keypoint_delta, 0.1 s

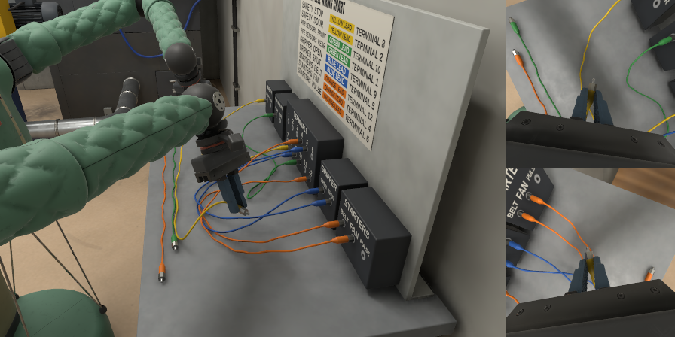R -32 468 652, 32 91 -28, -66 0 -75, 13. L -160 479 1177, 20 90 38, 89 0 -45, 13. Base. Camera 600, 0 51 86, 100 0 0

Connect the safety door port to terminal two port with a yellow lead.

R506497548500498503521499519 L515500524500500498525500491 B500500500
